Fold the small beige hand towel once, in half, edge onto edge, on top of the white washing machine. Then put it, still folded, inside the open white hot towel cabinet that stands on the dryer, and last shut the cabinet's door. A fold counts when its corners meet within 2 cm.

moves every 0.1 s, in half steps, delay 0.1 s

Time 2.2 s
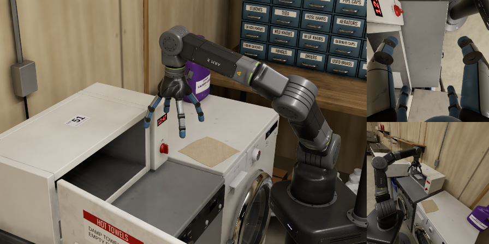C526 R495677614500600500529500404150t500414647i586500647m500586647r414500647e577644585

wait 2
R500498500
R502492501501498502500
R504486501499498504500
R509480502500498506500
R511474501498496509500
R514468505498496509500
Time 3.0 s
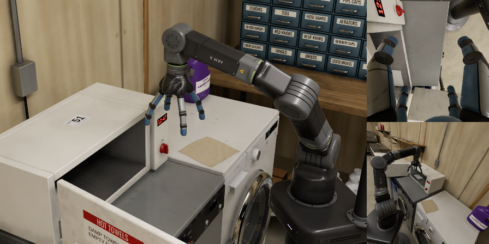C526 R496674614497600500530501405150t500414647i586500647m500586647r414500647e579643585

R514464506499494511500
R517460508499494511500e525488501
R521454509497494513500e532486502
R524450512498494515500e534484503
R527448515496492516500
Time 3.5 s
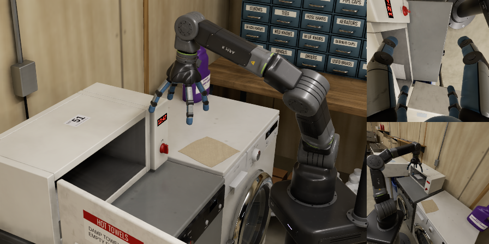C526 R500665616488599498534502406150t500414647i586500647m500586647r414500647e584640586

R528446519497492518500
R531444523495492518500
R534444526495492518500
R536446534493490519500e546476525
R538448539491490519500e548476530
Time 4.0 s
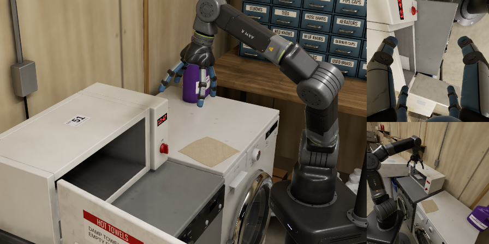C526 R506653620475597494540504408150t500414647i586500647m500586647r414500647e594635588

R538452546489492520500e549474536
R537458550488492518500e546476537
R536464556488492518500e545478542
R536472563488492518500e542478547
R533480568486492516500e539480550
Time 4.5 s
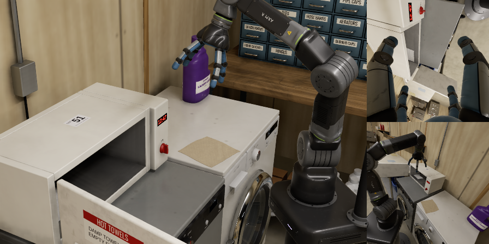C526 R514643631461591484545503411150t500414647i586500647m500586647r414500647e605630596

R528490571485492514500e534480555
R525502576485492513500e529482558
R522512579485494513500e525484561
R516526581484494511500e517486562
R512538580483494507500e509488564
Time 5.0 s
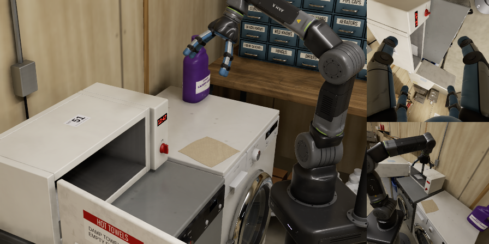C526 R520642647453583471550499414150t500414647i586500647m500586647r414500647e612626608

R507550579485494504500e503490563
R504562576486494502500e497492563
R499572571485496500500e490494561
R496582568487496497500e483496559
R496590561488496495500e476498554
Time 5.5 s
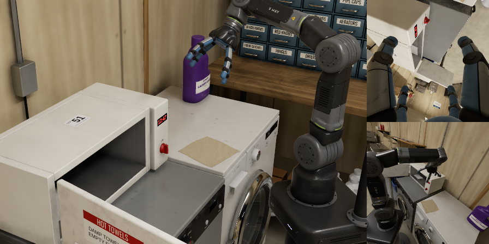C526 R521654664452578459554489417150t500414647i586500647m500586647r414500647e613624622

R496598553490496494500e470500550
R496604547492496492500
R497610540493496490500
R500610537497496488500
R505610532498496486500e451508526
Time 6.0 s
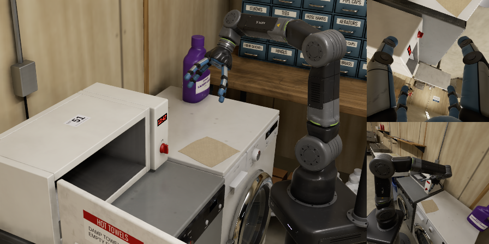C526 R521677675458577451556480420150t500414647i586500647m500586647r414500647e606624633

R509608525500496485500e447508517
R512610520504494484500e440510508
R517616518505494482500e437512503
R523602516507494481500e441512498
R527586513510494483500e447512490
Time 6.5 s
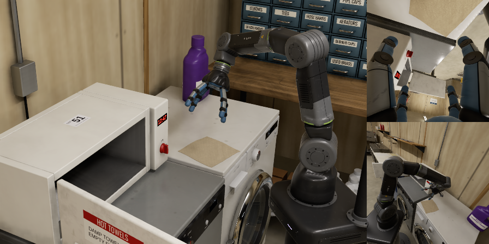C526 R524701680469581451557474422150t500414647i586500647m500586647r414500647e594626638

R528576513512492484500e450512483
R530566512515492486500e452512476
R530558512517492485500e455514471
R532548512517492485500e457514466
R532538512517492487500e461514463
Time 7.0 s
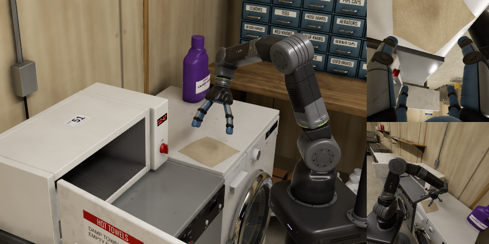C526 R531717683482589458558475423150t500414647i586500647m500586647r414500647e583629634

R532528512518492489500e464514460
R532520510520492488500e469514457
R530514510520490490500e473514454
R528508511520490490500e475514455
R526502511519490493500e479514454
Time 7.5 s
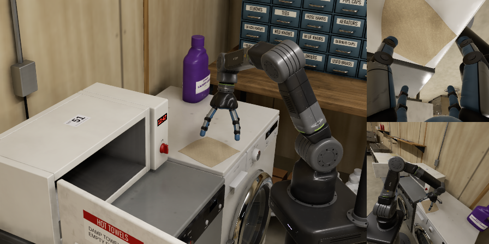C526 R538723686492595470562481424150t500414647i586500647m500586647r414500647e575632625

R524496510519492493500e483514455
R521490509519492495500e487512454
R519488507517492495500e490512455
R517484508518492497500e493512458
R514484506516492498500e494512462
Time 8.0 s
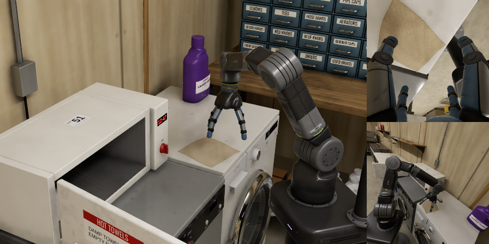C526 R543722688498599484566489426150t500414647i586500647m500586647r414500647e571635615

R512482505514492498500e496510464
R511484503514494498500e497510468
R511484503512494499500e500508471
R509486502510494499500e501508473
R507486502508496500500
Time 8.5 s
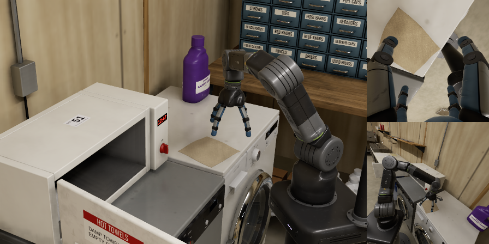C526 R546718690500600495570497428150t500414647i586500647m500586647r414500647e570637607

R504488501508496500500
R504490501
R502492499504498499500
R502496501
hold
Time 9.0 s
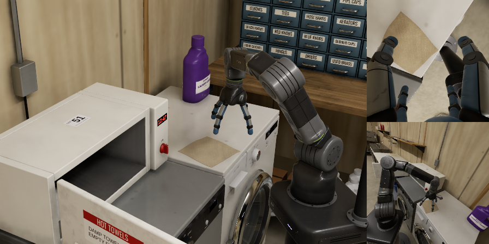C526 R547715690500600500571500430150t500414647i586500647m500586647r414500647e571638603

hold
Ri502500499r498500499
Ri509500496r491500496
Ri514500493r486500493
Ri522500487r478500487
hold
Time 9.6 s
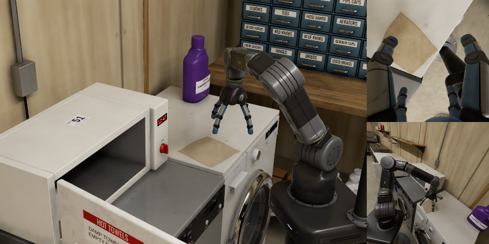C526 R547715690500600500571500430150t500414647i593500643m500586647r407500643e571638603

Ri513500491r487500491
Ri508500493r492500493
hold
hold
R499504498t500505500i502500499m500495500r498500499
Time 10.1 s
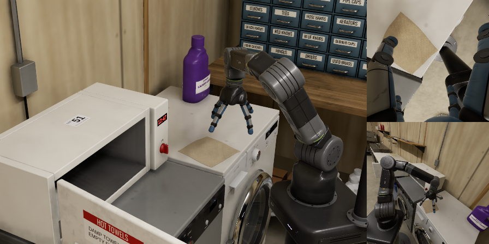C526 R547715690500600500571500430150t500414647i613500630m500586647r387500630e571638603

R499508498t500511500m500490500
R497514497t500512500m500489500
R497520497t500510500m500489500
R496526495t500507500m500489500
R495530495500498500500t500505500m500489500
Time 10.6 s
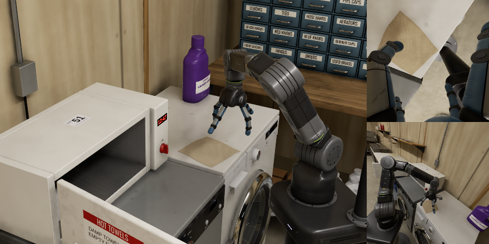C526 R547718690500600500571500430130t500427647i615500629m500573647r385500629e570638603

R494534493t500505500m500489500
R494538493t500506500m500489500
R493542491t500507500m500489500
R492542492t500508500m500489500
R492542492t500508500m500489500
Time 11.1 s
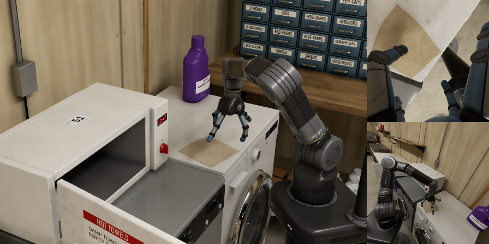C526 R546725688500600500572500431104t500437647i615500629m500557647r385500629e569639603

R493542491t500508500m500488500
R494540493t500508500m500488500
R496538493t500507500m500487500
R495536495501498502500t500510500m500487500
R496534495t500512500m500487500
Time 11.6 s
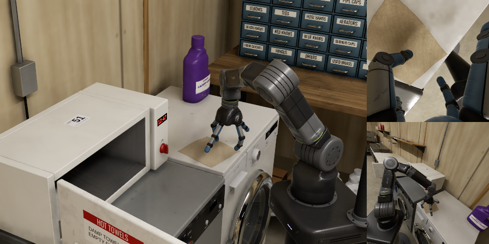C526 R544735686500600500572499431074t500449647i615500629m500539647r385500629e567640604

R497530497t500513499m500487499
R499526498t500513499m500486499
R498520501t500513500m500487500
R500518500t500512500m500488500
R500512500t500512500m500494500
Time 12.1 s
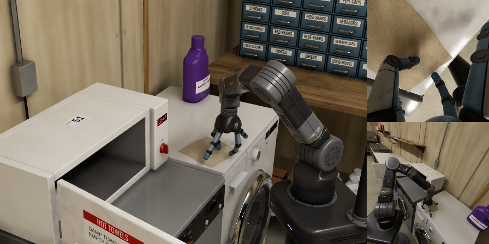C526 R543741686500600500573500431036t500468646i615500629m500520647r385500629e565641605

R500508500t500512500m500494499
Rt500512500
Rt500502499m500495498
Rt500506496i497500502m500485493r503500502
Rt500511493i494500505m500478488r506500505
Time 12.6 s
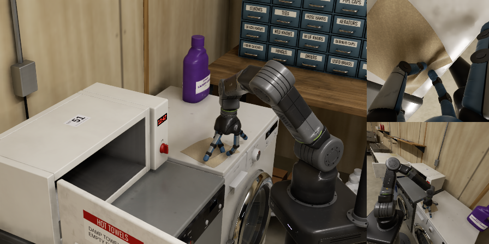C526 R543743686499600500573500431008t500486646i615500629m500510646r385500629e565641606

Rt500513493i494500505m500480488r506500505
Rt500510495i494500505r506500505
Ri494500505r506500505
Ri493500505r507500505
R503500503500498500500t500510494i493500505r507500505
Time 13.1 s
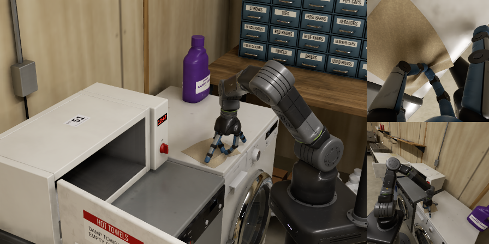C526 R543743686500600500573500431000t500488644i607500636m500501642r393500636e564641606

R511500511500494500500
R523500523500488500500i496500503r504500503
R534500532500484500500i498500501r502500501
R540500539499480498500i499500500r501500500
R543500542500478500500i501500499r499500499
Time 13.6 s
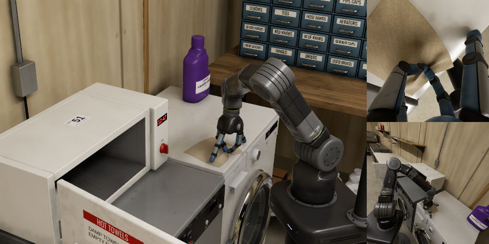C526 R547743689499600500577500436000t500488644i600500641m500501642r400500641e565640609

R541500543502478499500
R543500542502478499500
R540500541500478500500
R537498537500480500500
R531498529500484500500m500487491
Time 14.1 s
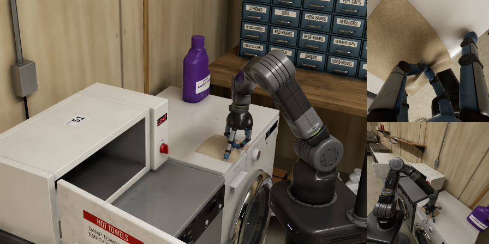C526 R556743698500600500586500450000t500488644i596500643m500501642r404500643e567637618

R523500514t500505497i511500492m500495496r493500495
R518502503t500499501i515500489m500508502r486500490
R515502494t500489503i515500489m500521505r482500486
R516500491t500494503i511500492m500517505r483500487
R516502491t500488503m500516503
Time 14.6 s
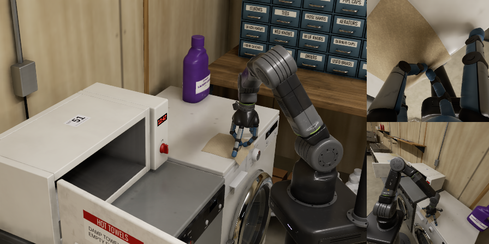C526 R562743702500600500590500456005t500486645i605500637m500508644r396500638e569635622

R514500492t500484502i504500497m500513501
R509496495t500482501i504500496m500511500r497500497
R507490496t500484501
R512488492500506500500t500492500i504500497
R517488487500508500500t500503500i502500498r497500497
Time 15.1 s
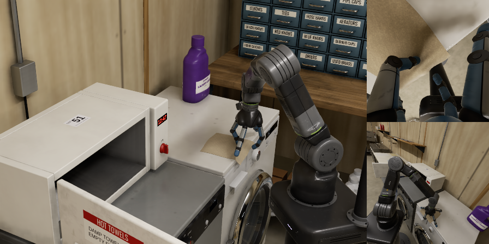C526 R564742700500600500590500456047t500465647i611500632m500528647r387500631e571634621

R516494489t500507500i504500497
hold
Ri501500499
hold
Ri501500499
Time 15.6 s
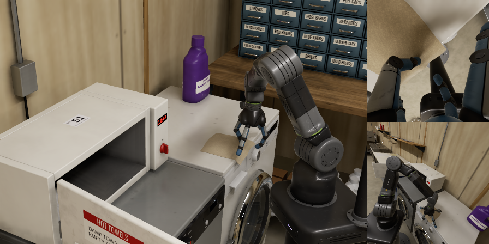C526 R567740699500600500588500453044t500470647i614500630m500530647r387500631e572634618

R502502499501500504500
R504510499508500514500
R508520498513500525500
R507526496518500534500
R506524498519500538500t500502500m500499500r498500498
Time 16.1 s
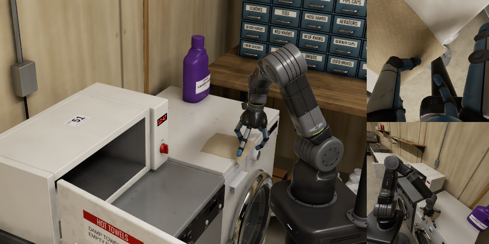C526 R567742699493600504588509453044t500470647i613500631m500530647r387500631e576632618

R502520499521500540500t500507498i501500499m500492498r499500499
R499512502517500533500t500504500i502500498m500497500r498500498
R495506504t500505500m500496500
R493500504t500499500i502500498m500497501
R489498505m500496500
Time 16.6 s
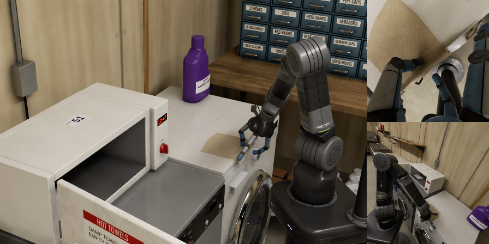C526 R567745699467593517582537456035t500475646i613500631m500526646r388500632e592626620

R489496505m500493500
R489494505496500493500m500495500
R489492505492500486500m500493500
R490490507487500475500
R490490507483500467500m500495500
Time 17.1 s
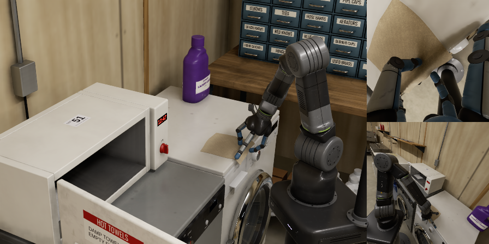C526 R564744700470594515583533456030t500472646i612500632m500518647r388500632e590626621

R490490507481500462500m500495500e412532504
R490492507481500462500m500495500e399542501
R491494505483500467500m500495500e407544501
R493496504487500477500m500494500
R496498501m500494500
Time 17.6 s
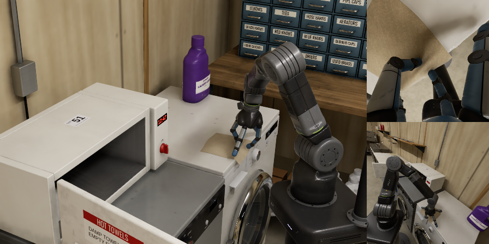C526 R563743701496600502588504453023t500472646i612500632m500511647r388500632e573633622

Rm500494499
Rm500493500
Rm500492502
Rt500502500m500493501
Rt500509497i501500499m500490491r499500499
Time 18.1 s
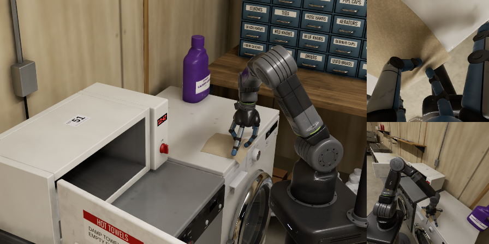C526 R563742701502600499588498453013t500472646i612500632m500502648r388500632e569635622

Rt500515494i497500502m500482483r502500502
Rt500500501i503500497m500504501r497500497
Rt500498501i504500496m500502502
Rt500503499i504500497m500491496r498500499
Rt500512495i499500501m500479488r506500505
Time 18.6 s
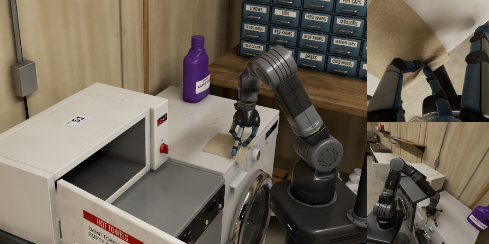C526 R563742701502600499588498453004t500478645i609500634m500497646r388500631e569635622

Rt500513494i496500503m500479487r506500505
Ri493500505r508500507
Ri494500505m500481487r505500504
Rt500514493i493500504m500481487r504500503
Ri493500504
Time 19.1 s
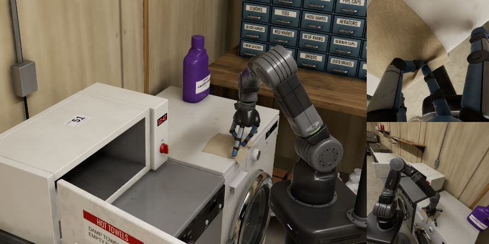C526 R563742701501600499588498453000t500477646i604500638m500492645r396500638e569635622

Rt500514494i496500502m500484489r501500501
R500504500t500512496i505500497m500498496r495500497
Rt500507499i513500491m500517501
R500504500t500499500i513500491m500528502r489500491
R502504499t500503501i511500491m500523500r492500493
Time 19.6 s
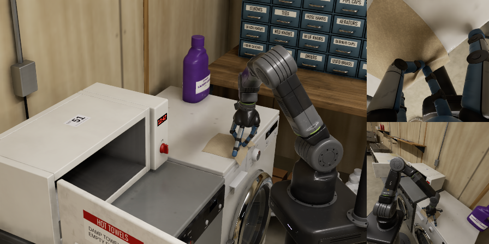C526 R562743701501600499588498453000t500481645i604500638m500497646r395500637e569635622

R503500497t500495502i506500495m500523500r493500494
R505500496504500505500t500499502m500509500
R503502497509500518500t500492502i502500498m500508501
R500506500515500531500t500492501i501500499
R498512501519500540500t500485501m500508501
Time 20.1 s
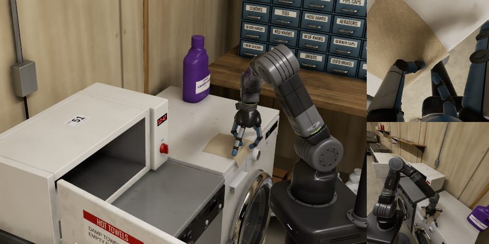C526 R563743701498600501588503453027t500480647i614500630m500523646r386500630e571634621

R498514501522500542500t500482499i502500498m500512500
R498514501522500542500t500485499i502500498m500515500
R495512504518500534500t500493499m500511500
R488510508
R482502509504500505500t500504500i501500499m500497500
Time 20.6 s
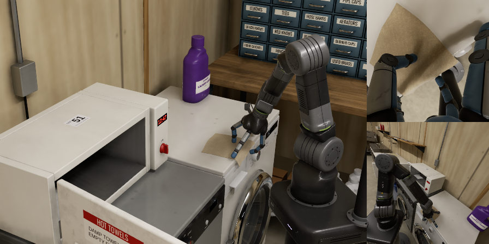C526 R561745702468593517582536456064t500459646i613500630m500538647r386500630e593625624

R486494508498500492500
R493490504491500482500t500508500m500495500e469506494
R500488500487500475500t500504500i502500498m500495500e449512489
R501488502483500469500t500508500m500491500e433518490
R502488499482500466500t500507500e418526487
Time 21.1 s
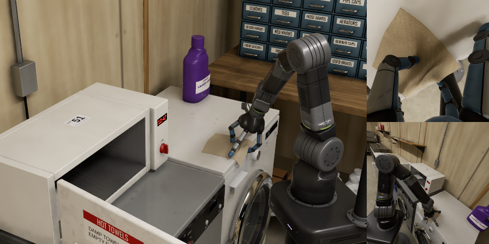C526 R559744703473595514584530455053t500466646i612500631m500535647r386500630e591626626

R502490499483500467500t500505499i502500498m500494498r501500501
R501492498486500471500t500501500m500498500r499500499
R500494500490502480500t500504500m500496500
R500498500t500505501i503500497r499500499
R500498500497500497500t500504500m500496500
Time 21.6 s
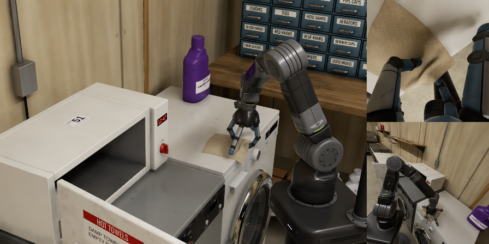C526 R560742703495600503588505453038t500473646i611500632m500527646r386500629e575632624

Rt500504500m500495500
R500500500t500504500m500495500
Rt500506498i502500498m500492497r502500502
Rt500501500i503500497m500498500r500500501
Rt500504499i503500497m500494498r501500501
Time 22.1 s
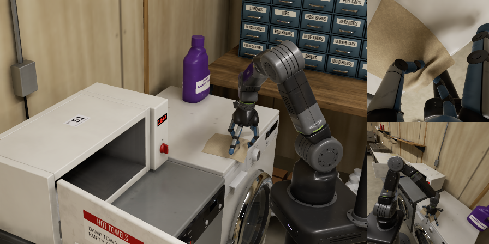C526 R560742703497600501588503453023t500480646i611500632m500520646r386500629e574632624

Rt500508497i501500499m500488495r504500504
Rt500499501i503500498m500502501r499500499
hold
Rr497500497
Ri503500497
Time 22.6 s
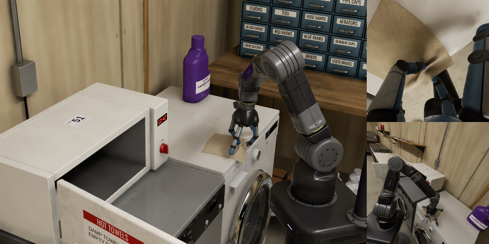C526 R560742702497600501588503453018t500482646i611500632m500516645r386500630e574632624

hold
hold
R502496499505500511500t500501500m500499500e516492489
R504492499510500520500t500503499m500497499e530486479
R507490496512500520500t500508497i497500503m500490496r503500503
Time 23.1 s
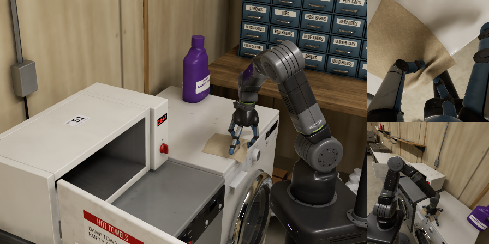C526 R560742703496600502588505453023t500480647i614500629m500519646r386500629e575632624

R507494496507500510500t500505500i501500500m500496500r499500500
R507496496500500500500m500498501
R504496499495500491500t500502501m500499502r499500499
R500496500492500486500t500504501m500497501
R496498501491500482500t500504500m500496500
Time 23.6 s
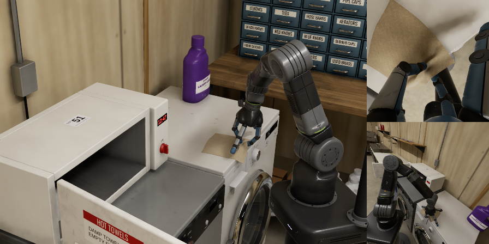C526 R562740702489599506588513454011t500487646i613500630m500514646r386500630e578630621

Rt500505500m500495500
R498500501496500493500t500505500m500495500
Rt500505500m500495500
Rt500505500m500494500
Rt500506499m500493499
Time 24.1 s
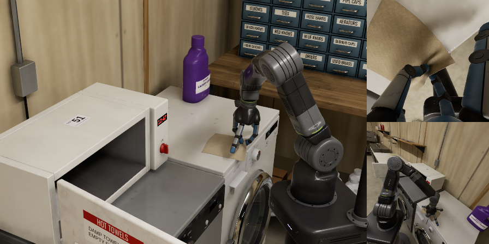C526 R561740702497600501588503453000t500493647i613500630m500509647r387500630e573633622

Rt500507499m500491501
Rt500508496i501500499m500488497r499500499
Rt500516491i499500501m500479487r502500501
Rt500522486i495500504m500469479r505500504
Rt500523486i493500506m500468479r507500505
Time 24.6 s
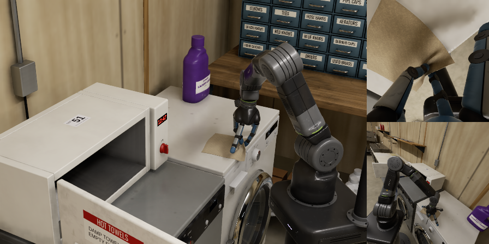C526 R561740702497600501588503453000t500494649i613500631m500507651r388500631e573633622

Ri493500506r505500504
Ri494500505r503500502
Ri495500504r501500501
Rr501500501
Ri497500502r502500501
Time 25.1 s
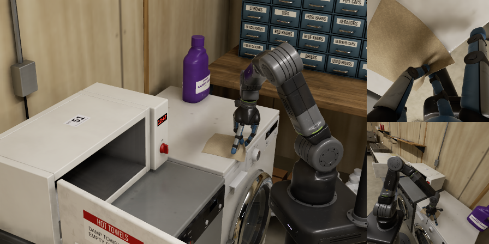C526 R561740702497600501588503453000t500495649i604500638m500508651r398500639e573633622

Rr502500501
R500500500499500498500
R496494501495496491500
R493488504493492481500e454526500
R487480506488486472500e430544501
